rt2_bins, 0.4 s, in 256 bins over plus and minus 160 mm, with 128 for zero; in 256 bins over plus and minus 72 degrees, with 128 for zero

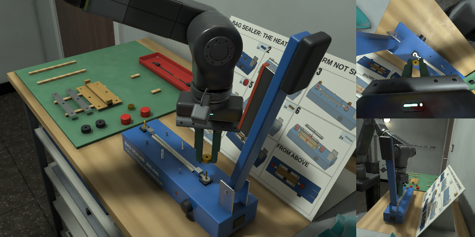R 377 542 122, 0 0 -100, -67 -75 0, 17. Base. Camera 816 198 571, -70 45 -55, 53 85 1

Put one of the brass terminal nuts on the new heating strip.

0 130 127 116 128 128 130 255 128 128 128
